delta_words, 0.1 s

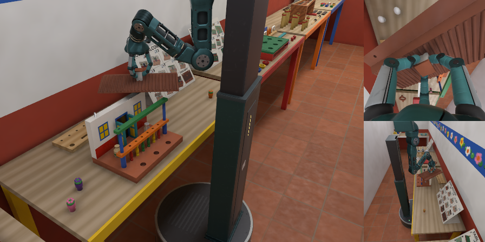R -182 493 1184, 0 100 1, 55 1 -84, 25, tips 0 -19 151, 17 10 150, -20 11 151. Base. Camera 774, 0 53 85, 100 0 0

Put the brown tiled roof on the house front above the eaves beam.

R left 7 up 2 near 25 ccw 8 close 15t499521488i479489488m524481483 B500500500
